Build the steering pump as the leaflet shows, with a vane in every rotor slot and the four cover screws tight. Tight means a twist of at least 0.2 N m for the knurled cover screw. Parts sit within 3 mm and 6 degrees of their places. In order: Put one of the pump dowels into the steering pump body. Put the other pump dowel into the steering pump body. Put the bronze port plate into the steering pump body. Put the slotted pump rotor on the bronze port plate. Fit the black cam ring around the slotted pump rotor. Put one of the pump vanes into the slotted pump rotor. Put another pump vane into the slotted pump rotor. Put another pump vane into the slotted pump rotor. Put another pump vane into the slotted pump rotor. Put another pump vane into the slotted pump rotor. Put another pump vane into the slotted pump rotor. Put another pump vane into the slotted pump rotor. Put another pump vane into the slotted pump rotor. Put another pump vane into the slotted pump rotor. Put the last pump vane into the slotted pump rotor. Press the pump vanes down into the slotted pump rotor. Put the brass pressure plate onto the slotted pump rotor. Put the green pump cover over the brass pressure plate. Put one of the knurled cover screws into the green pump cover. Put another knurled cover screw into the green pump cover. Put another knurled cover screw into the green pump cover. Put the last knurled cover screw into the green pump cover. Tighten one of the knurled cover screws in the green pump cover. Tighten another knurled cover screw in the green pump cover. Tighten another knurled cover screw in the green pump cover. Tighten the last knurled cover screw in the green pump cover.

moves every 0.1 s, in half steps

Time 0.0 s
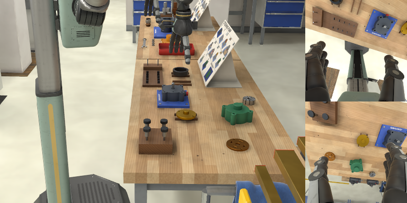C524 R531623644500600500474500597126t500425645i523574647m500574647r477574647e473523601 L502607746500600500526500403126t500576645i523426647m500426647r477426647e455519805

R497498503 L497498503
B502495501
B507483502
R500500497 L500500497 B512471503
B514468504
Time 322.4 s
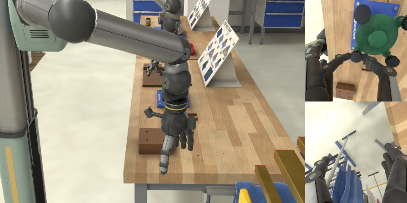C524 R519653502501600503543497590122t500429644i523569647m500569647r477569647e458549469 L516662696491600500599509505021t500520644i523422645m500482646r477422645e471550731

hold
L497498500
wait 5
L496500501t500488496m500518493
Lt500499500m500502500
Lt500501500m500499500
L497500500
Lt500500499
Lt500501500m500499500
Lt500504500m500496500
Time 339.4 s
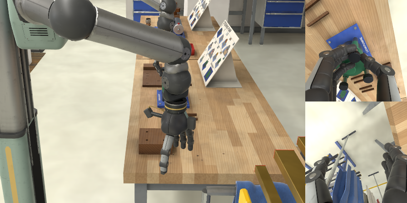C524 R519653502501600503543497590122t500429644i523569647m500569647r477569647e459548470 L516663697501600500420500560022t500517644i523491643m500478647r477491643e462563738

L503498497500612500500t500490496i500497501m500513496r500497501
L503498497500612500500t500491497e512486495
L500498497500610500500t500490496
L500498497500612500500t500489496
L500498497500612500500
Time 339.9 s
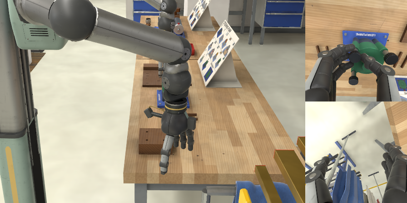C524 R519653502501600503543497590122t500429644i523569647m500569647r477569647e459548470 L516663697500600500501500600022t500518644i523489644m500478647r477489644e463561737

L499498499500612500500
L497498497500610500500e507486496
L497498497500610500500
L496498498500610500500
L496498498500610500500
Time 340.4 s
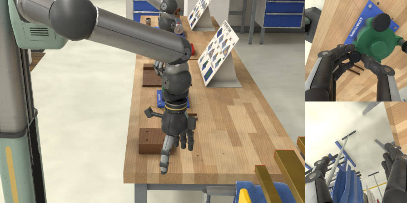C524 R519653502501600503543497590122t500429644i523569647m500569647r477569647e459548470 L517663696500600500592500539022t500518644i523489644m500478647r477489644e464558736

L496498498500608500500
L496498498500610500500e509488495
L494498500500610500500
L496496501500610500500
L496496501500610500500e506488495
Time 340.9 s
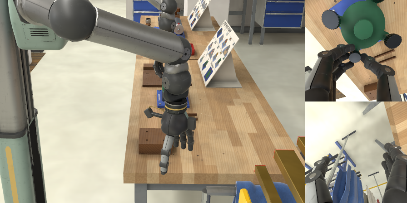C524 R519653502501600503543497590122t500429644i523569647m500569647r477569647e459548469 L517663696499600500580501440022t500518645i523489644m500478647r477489644e466556736

L496498501499610499500
L497498503499608499500
L497496503501608499500e509486495
L498496504501610499500
L498496504500610500500
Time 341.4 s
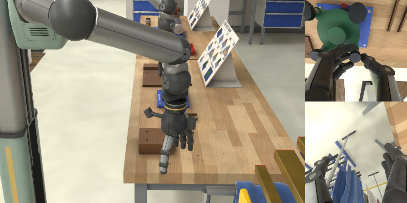C524 R519653502501600503543497590122t500429644i523569647m500569647r477569647e459548470 L516663696500600500489500401022t500518645i523489644m500478647r477489644e467553735

L498496504499590499500
L501496504499546499500e504492496
hold
hold
L499498501500500500500
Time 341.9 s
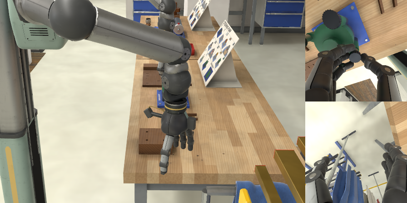C524 R519653502501600503543497590122t500429644i523569647m500569647r477569647e459548470 L516663696500600500449500414022t500518645i523489644m500478647r477489644e467551735

hold
L499498501
hold
L497498500
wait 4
L500498503500496500500t500495498m500507498
L503496503501484499500t500501500m500501500
